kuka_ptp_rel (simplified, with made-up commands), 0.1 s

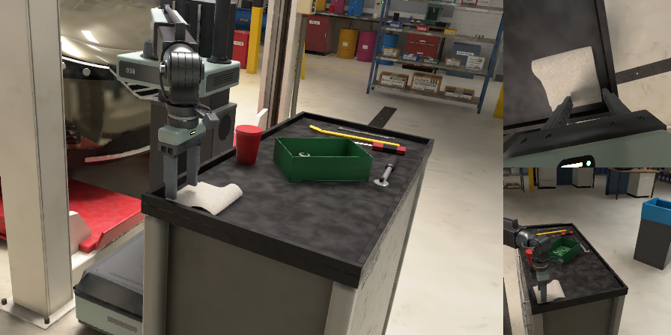R joints -36 269 2 -92 -51, 674 468 976, -4 0 -100, 100 -5 -4, 68. Torso joints 732. Camera 1512 963 1414, -86 -35 -36, -41 91 9

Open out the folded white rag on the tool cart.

SET_torso({t1 -1.6})
